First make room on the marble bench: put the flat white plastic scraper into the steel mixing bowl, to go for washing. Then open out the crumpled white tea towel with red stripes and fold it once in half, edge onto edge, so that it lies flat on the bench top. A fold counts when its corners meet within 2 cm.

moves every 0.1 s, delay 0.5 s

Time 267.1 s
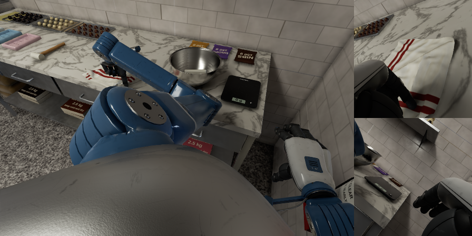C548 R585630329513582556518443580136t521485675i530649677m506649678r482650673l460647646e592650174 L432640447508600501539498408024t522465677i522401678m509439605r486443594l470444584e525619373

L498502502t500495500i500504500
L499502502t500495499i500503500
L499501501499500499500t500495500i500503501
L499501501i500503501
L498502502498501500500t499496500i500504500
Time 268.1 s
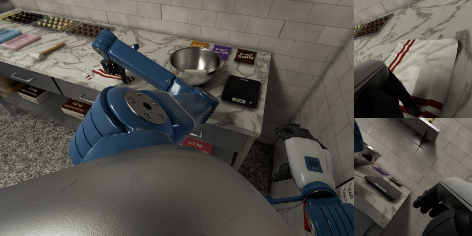C548 R585630329513582556518443580136t521485675i530649677m506649678r482650673l460647646e592650174 L430640450508600500539497408002t522450677i522415678m509439605r486443594l470444584e523618375

L499502501t500494499i500505500
L499502500499500499500t500496499i501506499
Lt501491497r500500499
Lt501484495i502511496m500500497r500499497l500500498
Lt502478493i503516494m500501495r500500496l501500496
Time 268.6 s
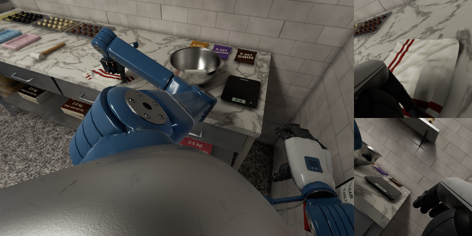C548 R585630329513582556518443580136t521485675i530649677m506649678r482650673l460647646e592650174 L429640452509600497539494408000t521444678i523423679m509439605r486443594l470444584e521617376

Lt502477493i503517494m500500495r500500496l501499496
Lm500500495r500500496l501499496
Lm500500495r500500496l501499497
Lm500500496r500499496l500499497
L499495503m500500496r499499496l500499497
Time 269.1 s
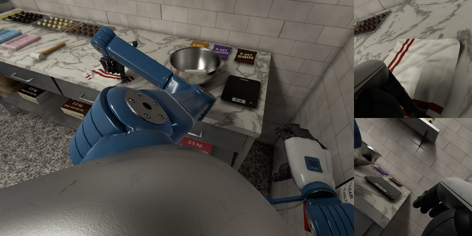C548 R585630329513582556518443580136t521485675i530649677m506649678r482650673l460647646e592650174 L429640452510599497539493408000t521445678i523425679m509439603r486443592l470444583e520617377

L497483510499501500500m500500496r499499496l500499497
L494473519m500499496r499499496l500499497
L491470528499501501500m500499497l500499497
L490473534498501501500m500498498r500498498
L489478539m500498498
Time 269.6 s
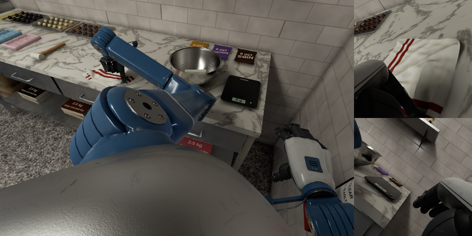C548 R585630329513582556518443580136t521485675i530649677m506649678r482650673l460647646e592650174 L429640452510599496539493408000t521445678i524425679m509439595r486442585l470443577e520617377

L488483542499501500500r500498499
L487487542
L489490535500500501500
L493492524501500501500
L496495513
